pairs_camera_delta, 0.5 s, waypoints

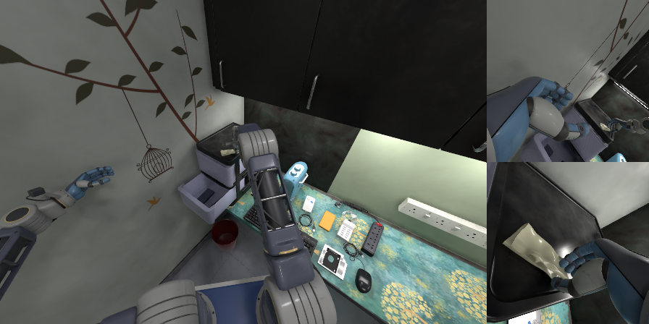R -45 -68 959, -1 72 69, -17 -68 71, 19, tips 13 24 104, 18 55 106, 3 56 105, -10 56 102. L -503 47 599, 90 -28 34, 44 58 -68, 44, tips 12 -11 104, 18 -68 106, 3 -68 105, -11 -68 102. Camera 999, 0 -76 -65

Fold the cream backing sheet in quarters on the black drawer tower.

R: position x=+1 y=+6 z=+0 rotation rx=-2.6 ry=+0.3 rz=-0.3 grip=-19 thumb thumb_x=+1 thumb_y=+15 thumb_z=-4 index index_x=+0 index_y=-9 index_z=-3 middle middle_x=+0 middle_y=-4 middle_z=-2 ring ring_x=+0 ring_y=-7 ring_z=+0 | L: position x=+0 y=+0 z=+0 grip=+1 thumb thumb_x=+0 thumb_y=+0 thumb_z=+0 index index_x=+0 index_y=+0 index_z=+0 middle middle_x=+0 middle_y=+0 middle_z=+0 ring ring_x=+0 ring_y=-1 ring_z=+0
